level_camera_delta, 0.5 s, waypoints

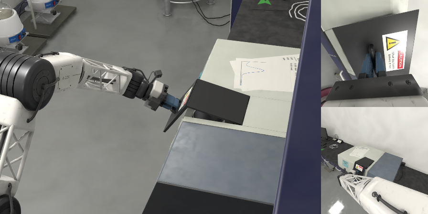R 8 1142 1477, 87 48 -11, 46 -88 -14, 10. Camera 2185, -2 61 79, 100 4 0

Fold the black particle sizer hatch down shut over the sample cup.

R506540496494501483497
